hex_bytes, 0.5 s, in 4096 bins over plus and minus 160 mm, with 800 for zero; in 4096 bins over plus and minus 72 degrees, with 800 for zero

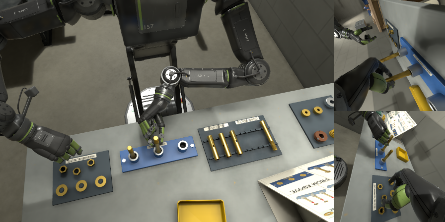R -303 663 213, 0 100 0, 96 0 -29, 34, tips 15 13 124, 15 80 126, 6 43 74, -10 40 66, -21 39 60. L -27 672 241, 29 34 -89, 95 0 31, 3, tips 16 -34 124, 17 -60 126, 7 -45 63, -10 -42 56, -22 -42 51. Base. Camera 786, 1 88 47, 100 -1 0

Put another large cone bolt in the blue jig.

800800800800800800A6680080080080080080080080080080080080080080080084380A817800800800FFF800800800800800800800800800800800800800800800800800800
